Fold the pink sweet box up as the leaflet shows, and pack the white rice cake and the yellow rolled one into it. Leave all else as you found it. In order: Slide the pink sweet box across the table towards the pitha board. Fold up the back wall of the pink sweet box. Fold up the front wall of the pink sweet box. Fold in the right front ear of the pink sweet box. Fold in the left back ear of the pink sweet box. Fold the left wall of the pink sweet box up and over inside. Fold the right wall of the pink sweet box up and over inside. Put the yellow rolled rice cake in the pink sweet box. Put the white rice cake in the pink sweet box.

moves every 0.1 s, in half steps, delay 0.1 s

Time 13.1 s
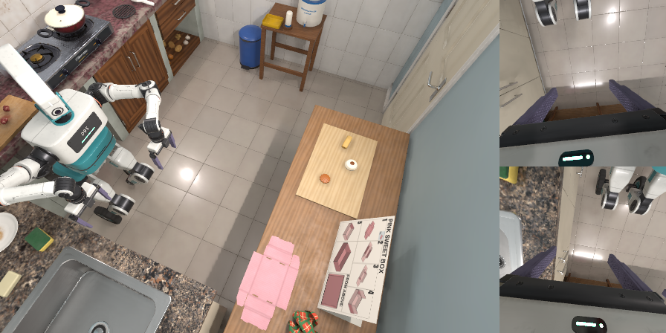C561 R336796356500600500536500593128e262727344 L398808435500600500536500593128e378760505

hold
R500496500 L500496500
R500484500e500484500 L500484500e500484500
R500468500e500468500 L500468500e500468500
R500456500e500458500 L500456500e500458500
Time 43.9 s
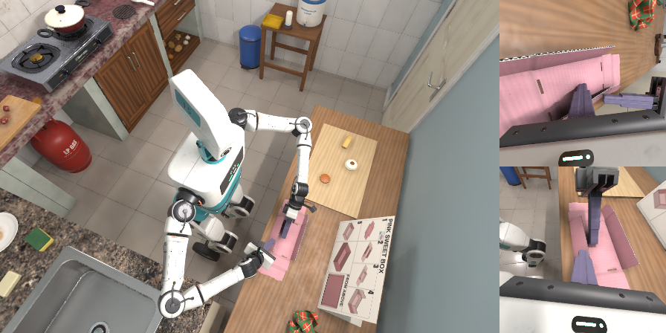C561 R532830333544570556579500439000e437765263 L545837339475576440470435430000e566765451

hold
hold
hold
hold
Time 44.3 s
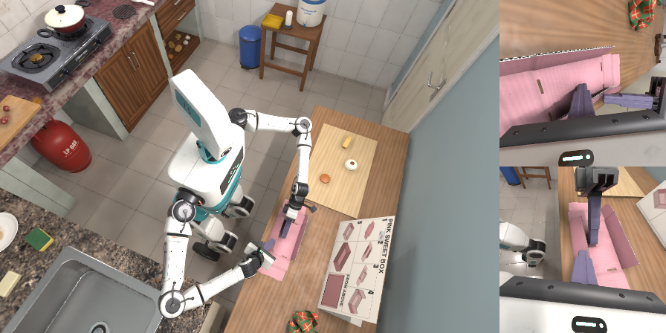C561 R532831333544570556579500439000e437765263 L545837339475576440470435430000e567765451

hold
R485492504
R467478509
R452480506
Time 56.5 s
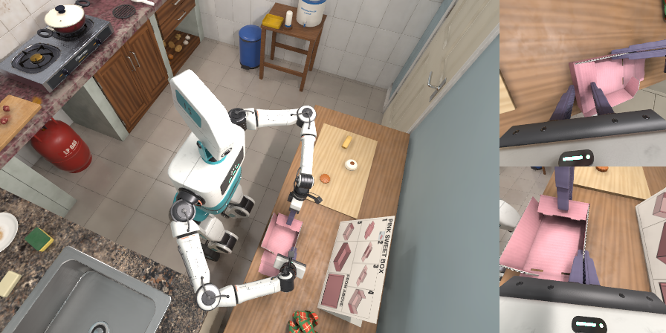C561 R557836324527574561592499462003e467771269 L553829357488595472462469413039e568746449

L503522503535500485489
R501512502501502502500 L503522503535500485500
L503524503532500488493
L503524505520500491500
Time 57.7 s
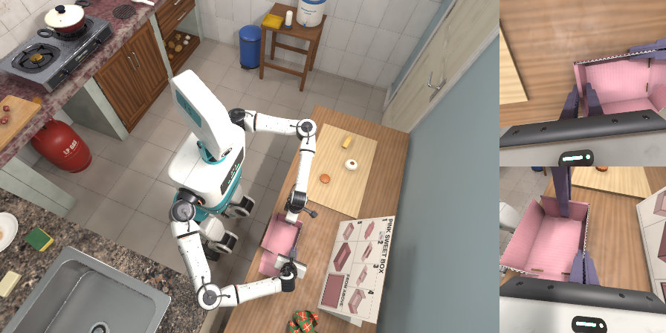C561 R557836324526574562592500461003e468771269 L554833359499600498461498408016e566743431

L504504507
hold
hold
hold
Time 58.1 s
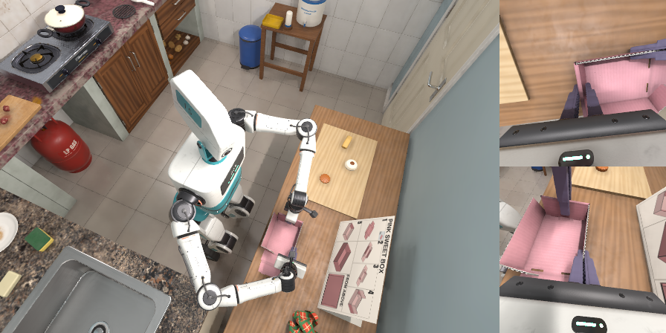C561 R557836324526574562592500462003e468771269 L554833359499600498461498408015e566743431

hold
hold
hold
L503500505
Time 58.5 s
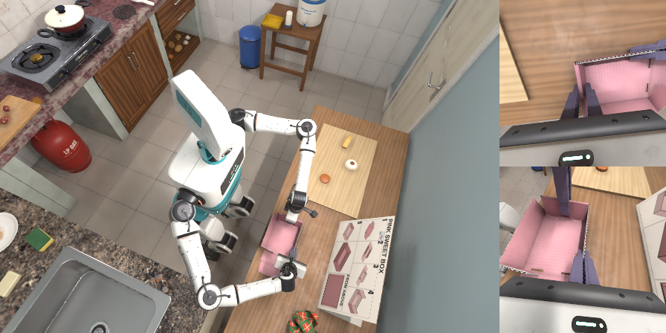C561 R557836324526574562592500462003e468771269 L554833359499600498461498408015e566743431

L503496505
L503494505
L501496502502502499494
L501498502502502499494
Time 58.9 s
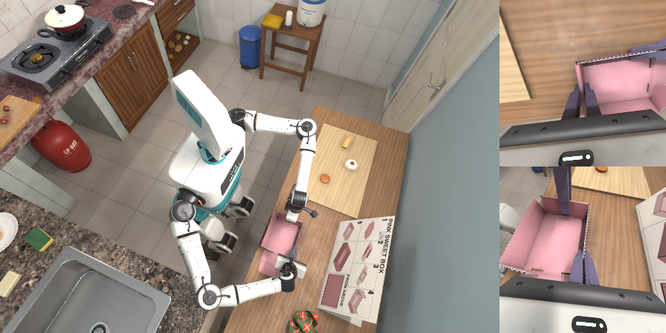C561 R557836324526574562592500462003e467771269 L555833360500600499461499408011e566742431

L500498500502500499494
L500498500502500499495
hold
hold
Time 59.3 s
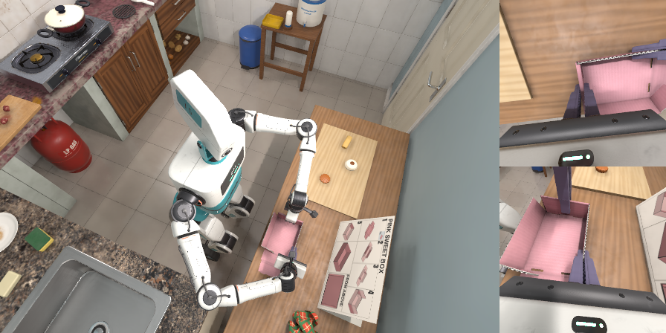C561 R557836325526574562592500462003e468771269 L555833360500600501461501408008e566742430

hold
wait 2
L499518498
L499536498
L500544500498502501504
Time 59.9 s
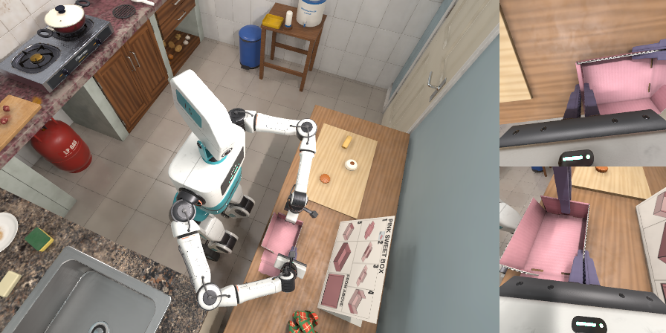C561 R557836324526574562592500461003e468771269 L555833360500600501461501408009e566743430

L500550500
L498546501
L498536501499502502504
hold
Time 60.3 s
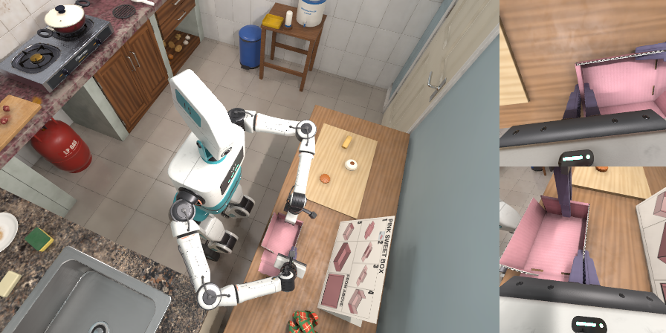C561 R557836324526574562592499461003e468771269 L555837360501600500461500408010e566745430

hold
hold
hold
R500510500501500502518 L496512501501502504515
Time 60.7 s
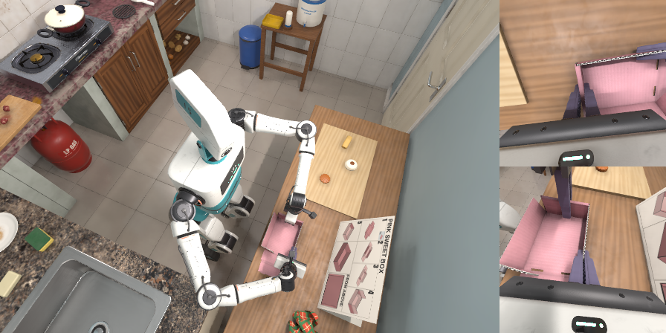C561 R557836324526574562592499461003e468771269 L555838360501600499461500408009e566745430

R500508500501500502524 L496504501501502504517
L497502497
hold
R496508501
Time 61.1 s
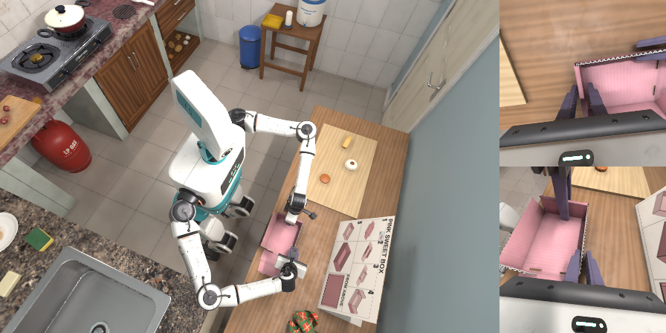C561 R558836324526574562592500461026e468771269 L555838360499600500460500408026e566745430

R494504502 L501498502
R492488494 L501478502
R492466484500502500500 L500456500
R491442471501506502500 L500434500499504498500
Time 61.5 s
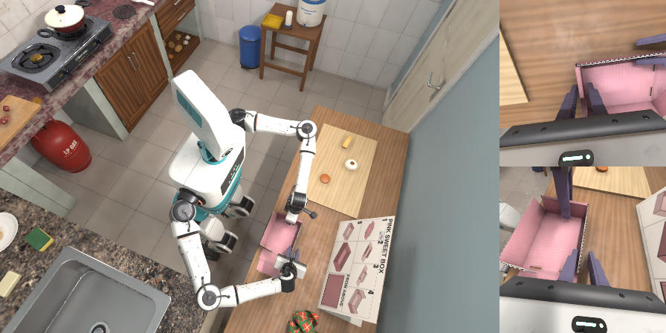C561 R557832323526574562592500461027e466769268 L555833360499600500460499408026e566742431

R483436467502512508496 L496428499495512495503
R474458463507524519500e469468483 L488450495487528491500
R465484462509536529492e463476485 L481480492482544486506
R463498460511542534500e462482487 L477496490477552483500
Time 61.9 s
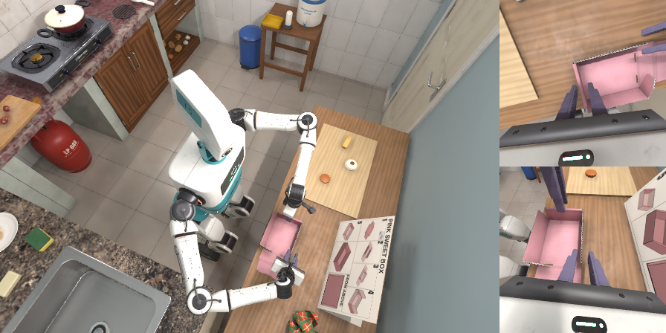C561 R551823315527575560583513445019e459763265 L552822359506599490442495419029e566736436

R461504461513544536496e462484489 L473502491475556484506
R461504461513546536500 L473504491473558484500
R460506459512546536496 L470504489473560482504e502504541
R459506461512546536500 L468502490475558482500e502508541
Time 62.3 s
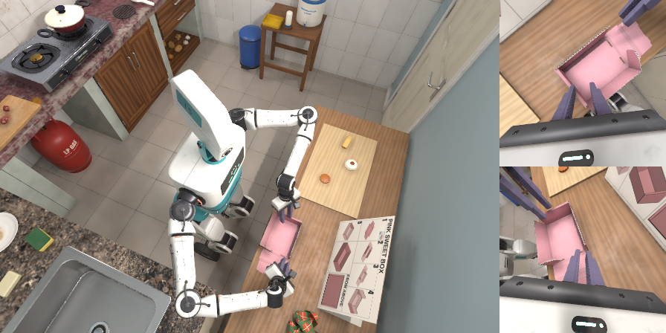C561 R542824306527577558552539424011e450759262 L546822357509594467412492453039e567737445

R459504461512546536500 L468500490475558482503e504516547
R458504459512546536500 L469502492475558484500e502520547
R459506461512546536496 L466502490473558484503e499520546
R459506461512546536500 L465504493473558484500e497520542
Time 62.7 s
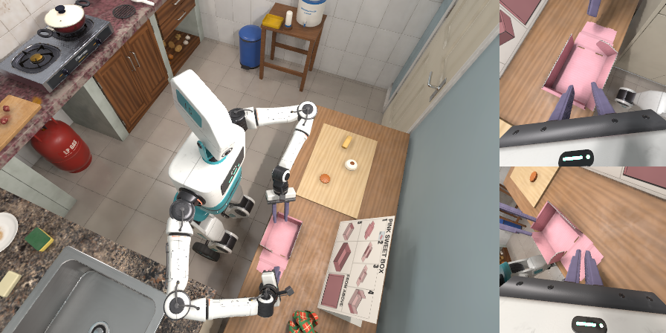C561 R533825297526579555510555417003e442757262 L539823354502585447400500497045e568740455

R459506463511544534495 L467502492475558482500e497514536
R465516468510538530500 L469506494477552483500e498510525
R473530474509532527500 L473514493480544487500e499512513
R484540488505520517500 L485536491488528493500e502526501
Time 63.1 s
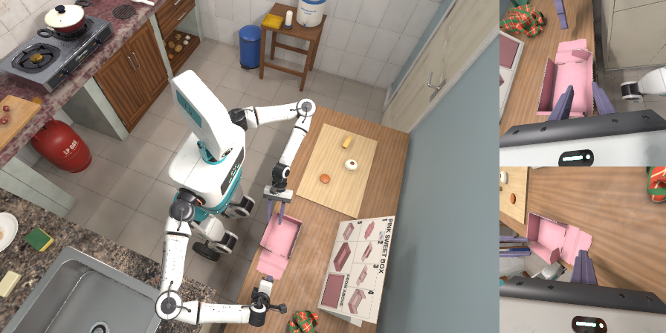C561 R525828290524581554472559424000e437756261 L532824353488574434407516535045e567743460

R495540497502508506500 L498552492495512497505e504536491
R501526502 L502548493
L503538495500500500471
L505524497
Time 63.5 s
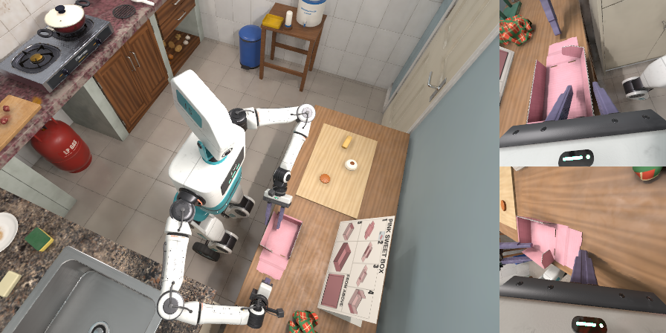C561 R525834290523581554468559426000e438757262 L532834351485573433410518539050e568751458

L507514496500500500460
L506506498500500500460
L510506497500498500460
L505502497500498500477
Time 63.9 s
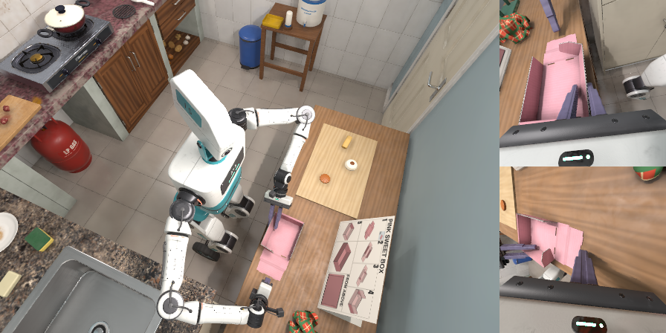C561 R525834290523581554468559426000e438757262 L533835350485573433410517539005e568751458

hold
L498504501
L498504501
L498506501
L498510501
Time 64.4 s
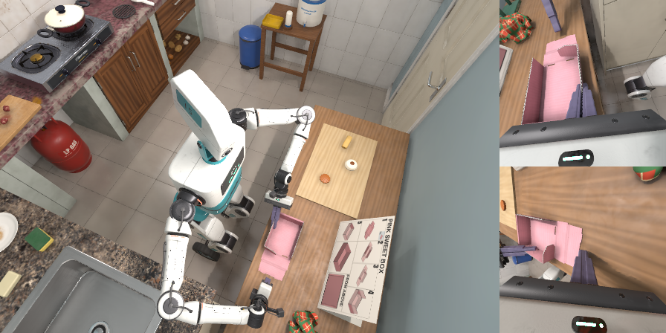C561 R525834290523581554468559426000e438757262 L533835351485573433410518539002e568751458

hold
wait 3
R498500501
hold
hold
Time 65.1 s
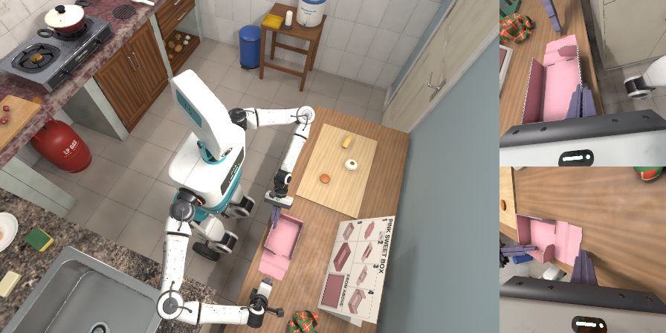C561 R525834290523581554468559426000e437757262 L533835351486573433410518539002e568752458

hold
R501502504 L499502502493500504500
R504504507 L499494502486500508500
R505506513 L499492504484500508500
R508508516 L501494504487500507500
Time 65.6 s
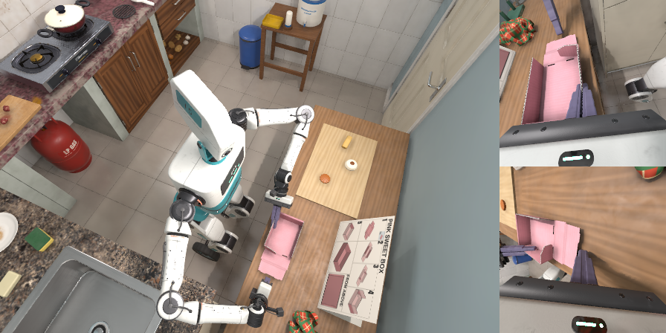C561 R525834291523581554468559426000e438757262 L533834351483568429409518538002e567755463

R510508522
R511502526
R510484522
R509464518500500500514
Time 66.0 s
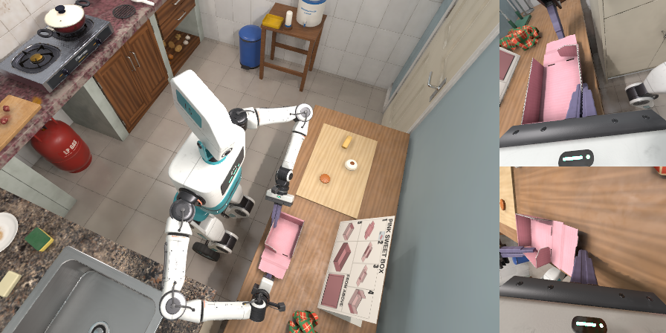C561 R527835296523581554468559426000e440758262 L533833351482565426409517538002e566755465

R507462519500500500512 L498504501
R507470519502500499528 L498506499502500499500
R507484521506500498500 L497508497508500498500
R510494522511500495526 L497512497510500497500
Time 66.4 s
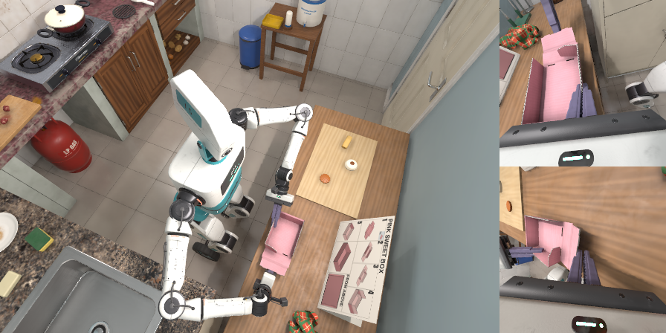C561 R529828299524581554468559426014e440756262 L534834351483567427409518537002e567754463

R511502528513500495500 L497514497512500497500
R513506534513500495500 L497516497512502497500e506484467
R515504535511498495500 L495514497508502508500e506468461
R515502533 L493512498507502519500e504440451
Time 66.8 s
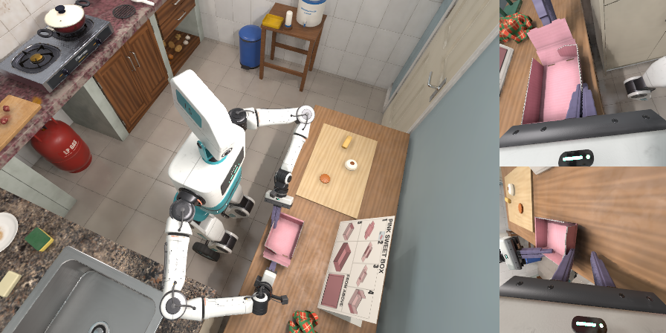C561 R531828305527574561470567432040e441758262 L533835351485573434410517539002e568749456

R513500528502500499500 L492512500510502522500
R510498524 L498510494507498521500
R510498522 L499510496509498518500e474406393
R511498526499500502500 L500510500509500512500e475438422
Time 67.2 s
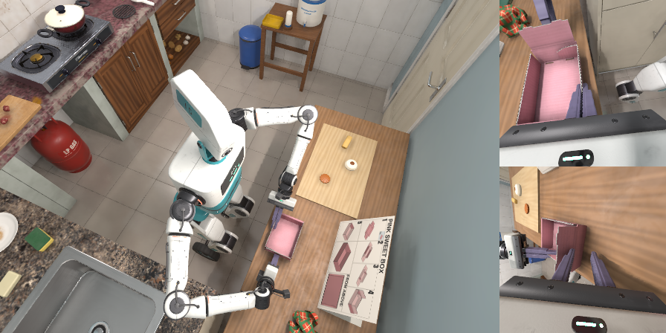C561 R534827311527573562471568433040e444759262 L533835350474573437408501539002e565728439

R514496531497500503500 Le490484470
R515496533493500504500 L499510502504500501500
R515496535489500505500
R512500532481498507500
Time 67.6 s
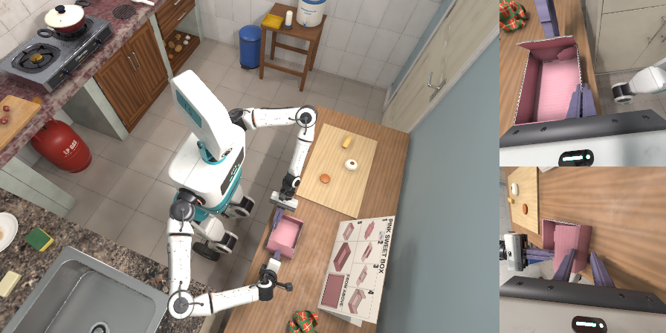C561 R536827317525577559469564430039e448758262 L534835351472573438408497539002e564727438

R509506527474498511500e551476505
R506514517469500514500 L496510499504502499500
R504518507467500515496 L496510499501502498500
R501518502467500515500 L496510501501502496500
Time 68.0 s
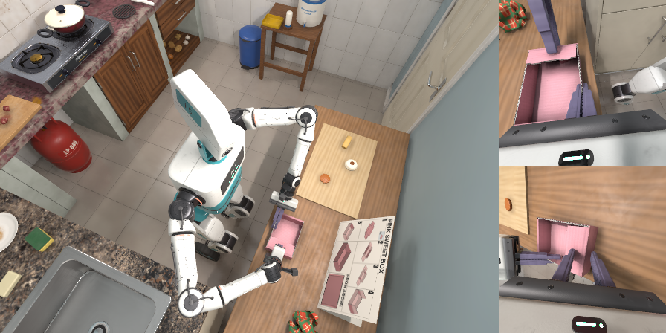C561 R538828321518589542465546418040e460753264 L534835351472573438408498539002e565727438

R499518498465500515492 L496510501501502496500
R499520496465500515500
R499522496467500515496
R498524494465500517500
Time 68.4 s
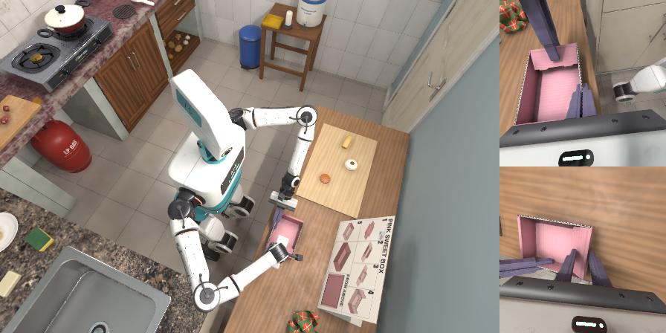C561 R538831322508598518461520410030e474749269 L534835351473573438408500539002e565729439

R498526494469500514494
R498522492481500507500
R498518494494500502490
R496514491501502502490
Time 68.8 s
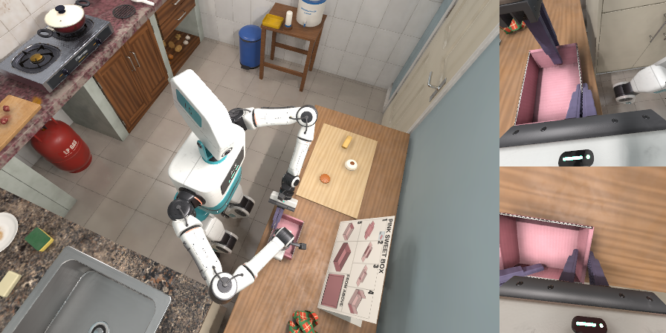C561 R538834321501600500461500408023e482748273 L534835351473573438408500539002e565729440

R495512489499502502490
R495510487499500502490
R495508487499500502490
R495504487497500503490e498492499 L498510501
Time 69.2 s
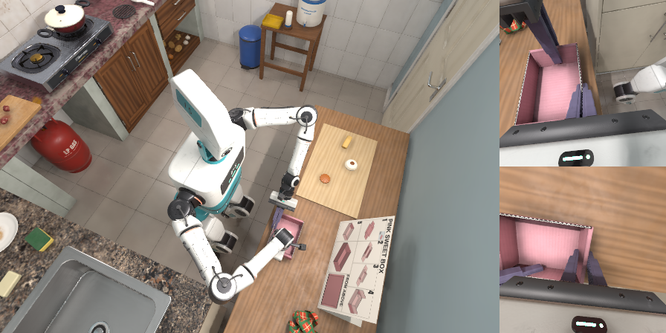C561 R538834320501600502461502408019e481748273 L534835350473573438408500539002e565729440

R495500489 L498510501502500499500
R497500490495500503491 L499510502
R498502494497500503492
R499502496497500503494
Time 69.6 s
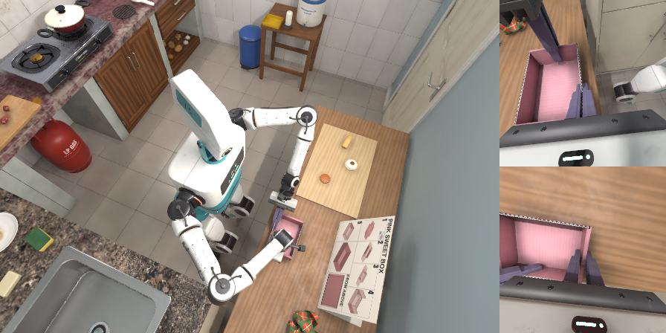C561 R537834319501600501461501408011e480747272 L534835350473573438408500540002e565729440

R499502498498500501495
hold
hold
R502516499501500502504
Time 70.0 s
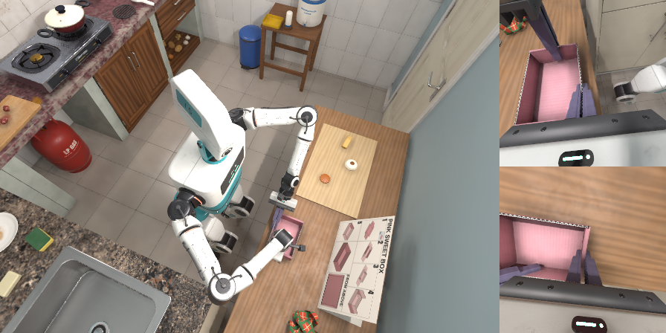C561 R537834319500600500461500408009e481747273 L534835350473573438408500540002e565729440

R502530499
R502540499
R500546500502500499504
R498538501
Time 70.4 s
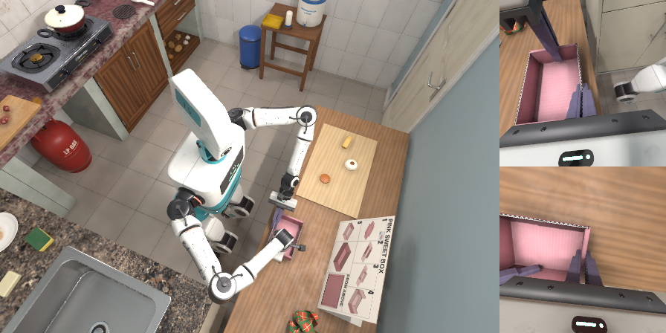C561 R537836319500600499461499408010e482749273 L534835350474574438408501539002e566730440

hold
hold
hold
R496514501501500502514 L499506502502500501518
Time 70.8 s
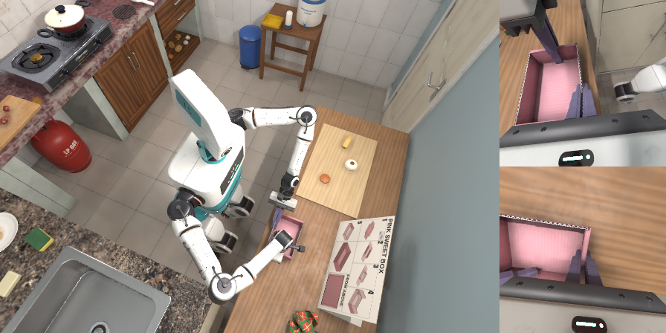C561 R537838319501600500461500408009e482749273 L534835350474574438408501539002e566730440

R496508501501500502517 L499504502502500501524
R501506510
L498502501
hold
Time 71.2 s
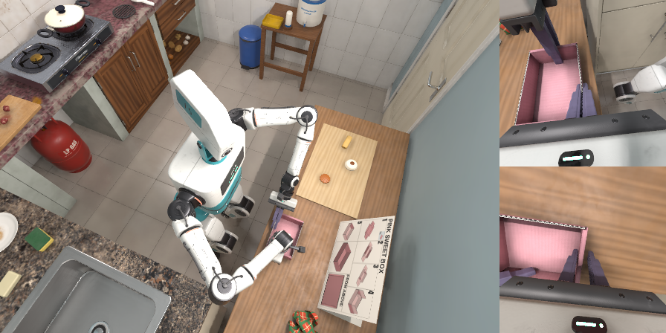C561 R537838318500600499460499408026e482749273 L534835351474574438408500539008e566730440

hold
hold
R501502502 L500498500
R501490502 L500486500
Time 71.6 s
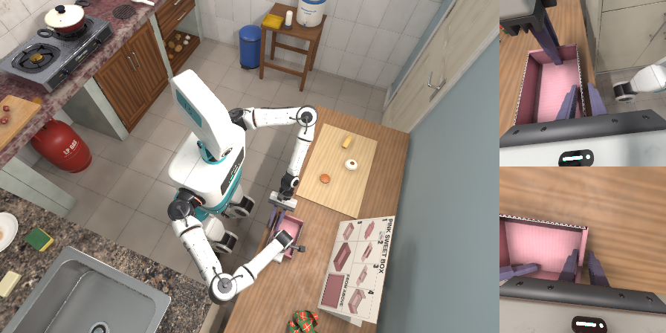C561 R537838319500600500461500408026e482749273 L533835350473574438408500539026e565729439

R500470500 L501468502
R499440498 L503444503500498500500
R498422492500500500503 L508430508500494500505e469422506
R499430482 L519444518502488501500e477442529
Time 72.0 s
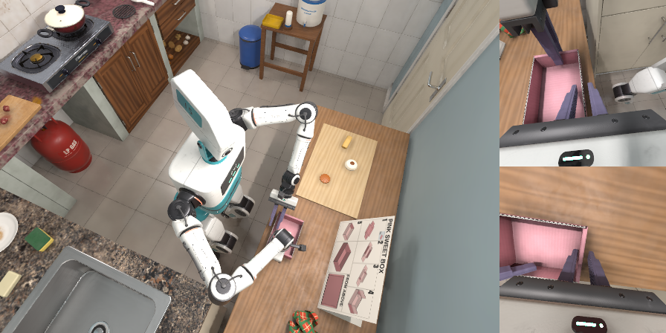C561 R537828319500600500461500408026e480744272 L534826351474574438408500538026e561716440

R498448469 L528464528503482503500
R499460465501500502507 L532476529501478502500
R496474470 L528484520500480500500
R498486478 L521494515501486502500
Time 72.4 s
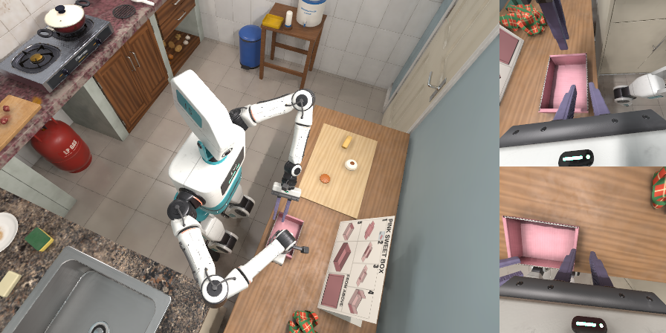C561 R537817312500600500461500408034e475740270 L540818357482574435403498525031e559712451

R499494480e488492495 L517502516501490502500
R499496480e488492495 L515502517501490502500e505518536
R499494480 L515500517502490501500e506520538
R499494480 L515502517502490501500e503520536
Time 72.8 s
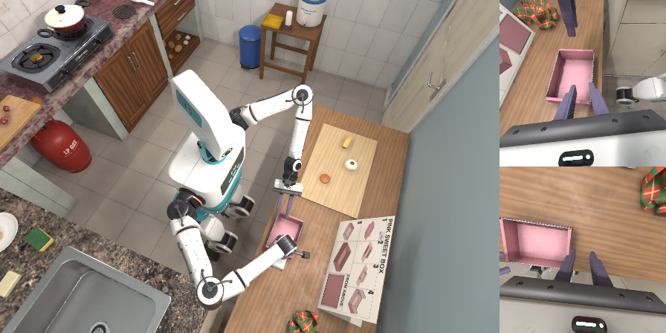C561 R536815308500600500461500408034e472739269 L544818360487574434401497516031e560715458

R499494480 L516502514501490502500e503522536
R497494480 L516500514501488502500e504524538
R499492480 L516498514500488500500e502524539
R499492471500500500504 L524500523501484502504e500536554
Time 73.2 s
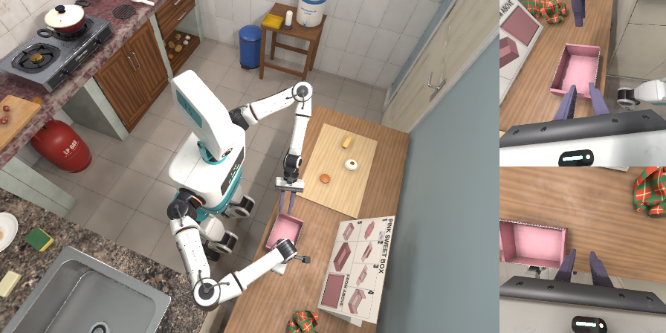C561 R536814303500600500461500408034e470738268 L547818363492575434400496508031e561720466

R496484443 L549500547503468503500e490564596
R493476427500500500506 L570498569503452505507e475582618
R495480439 L578498579503446505500e462580609
R496488462 L581498580503446505510e456564592
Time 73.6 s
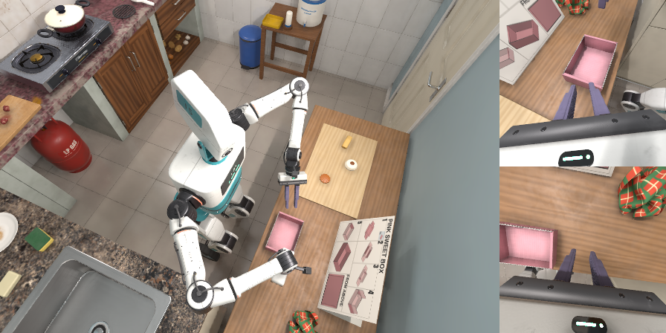C561 R535810291500600501461500408037e464738265 L559817375508576435402493480036e556736489

R497496482 L583500580503446505500
L581500580503446505504
L579498581503446505500
L577498581503444505503
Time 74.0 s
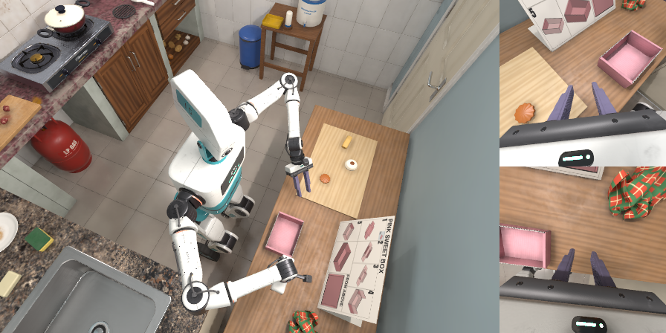C561 R534809287500600500461500408040e463738265 L577817393529578445419490442045e546743502

L577498581503444505500e480502518
L576498584506446507503e487496512
L576496584505446505500e491498506
L574498584503446505503
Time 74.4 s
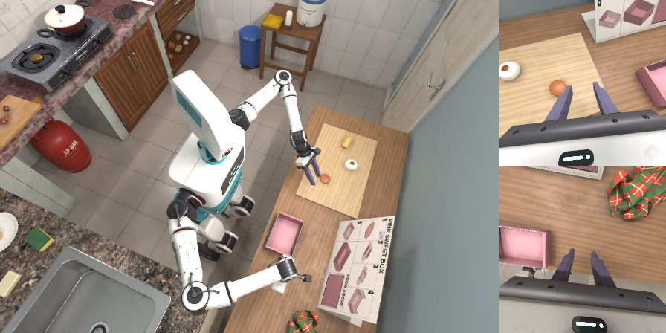C561 R534809287500600500461500408040e463738265 L594816411545582463450489414051e543743506

L574498584503446505500
L572498585505446505503
L572498585505446505500
L570500585503446505500e518486481
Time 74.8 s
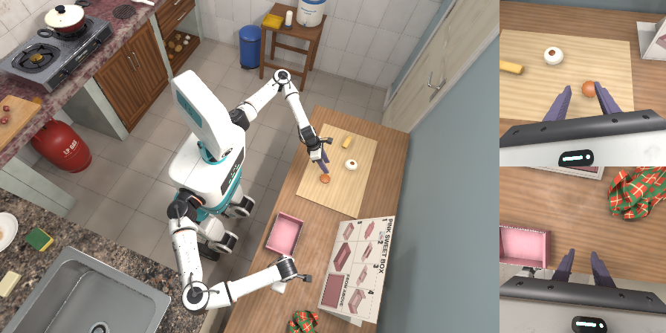C561 R534809288500600500461500408040e463738265 L610816430552584486489490401057e543743505

L568504586503446505500
L569504583505446505500
L567512584506446507500
L565514582503446505505
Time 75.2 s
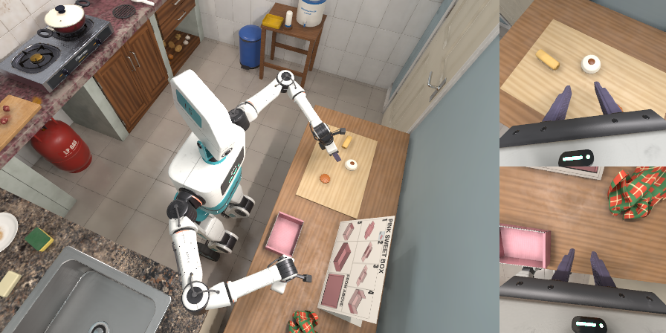C561 R534809288500600500461500408040e463738265 L625817448549587509531493405057e549740499

L563516583503448503500
L562518581505448505500e539496444
L561516577505450505500
L554512566503456503500
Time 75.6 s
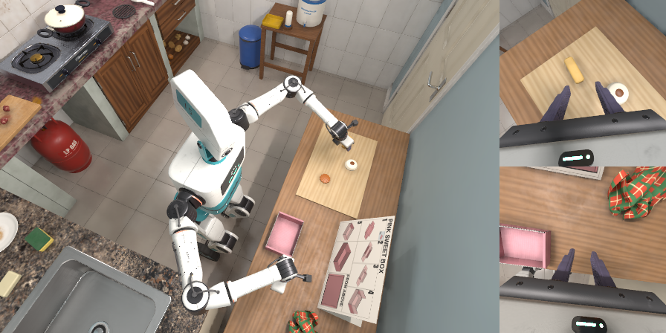C561 R534809288500600500461500408040e463738265 L639821467536588529566498425062e557741487

L538510550502468501500
L525508531502480501500
L512504513
L503500503502498499503
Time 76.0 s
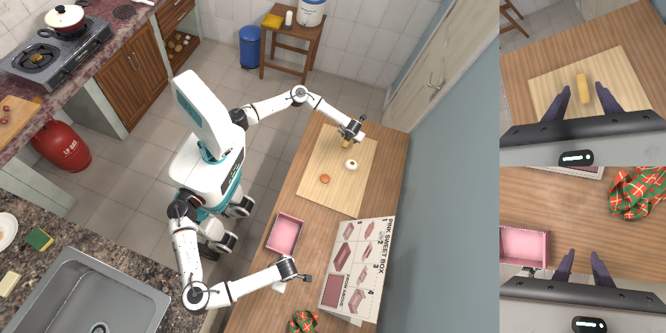C561 R534809288500600500461500408040e463738265 L647823476527589538581500441062e562743479

hold
hold
hold
L500500500499500498503
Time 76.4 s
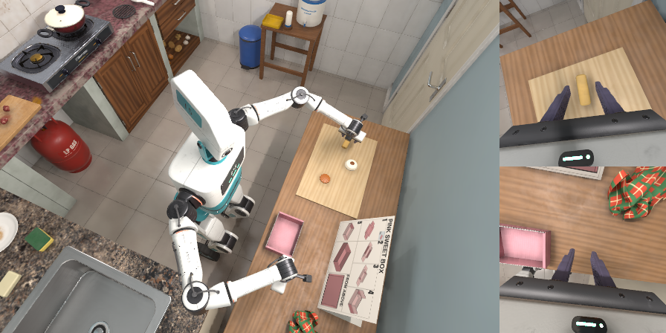C561 R534809287500600500461500408040e463738265 L647823476527588538581500442065e562743479

L500500500499500498494
hold
hold
L501514502
